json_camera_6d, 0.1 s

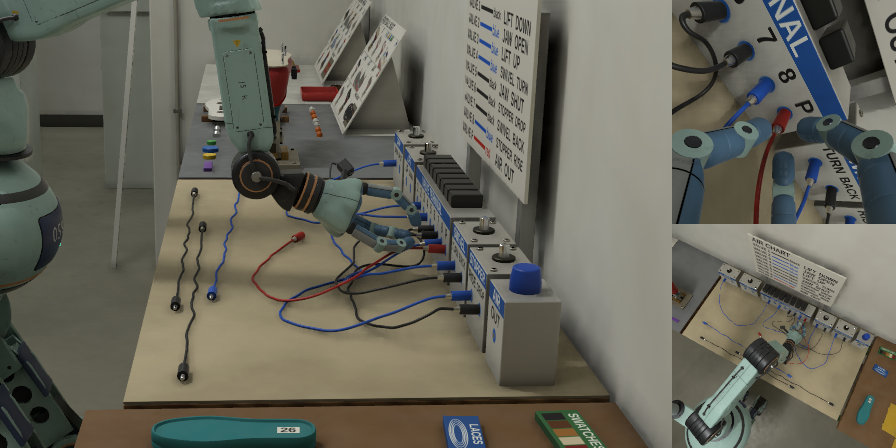R 109 12 1727, 92 36 18, 27 -22 -94, 23, tips 0 -19 147, 17 10 147, -17 9 146. Base. Camera 1344, 2 -96 -28
{"arm": {"position": [0.109, 0.012, 1.727], "rotation": [0.297, -0.908, 0.295, 0.267, -0.218, -0.939], "gripper": 0.023, "thumb": [0.000, -0.019, 0.147], "index": [0.017, 0.010, 0.147], "middle": [-0.017, 0.009, 0.146]}, "base": [0.000, 0.000, 0.000]}

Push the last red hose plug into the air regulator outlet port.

{"arm": {"position": [0.096, -0.024, 1.730], "rotation": [0.236, -0.909, 0.343, 0.392, -0.234, -0.890], "gripper": 0.022, "thumb": [0.000, -0.018, 0.147], "index": [0.017, 0.009, 0.146], "middle": [-0.016, 0.010, 0.146]}, "base": [0.000, 0.000, 0.000]}
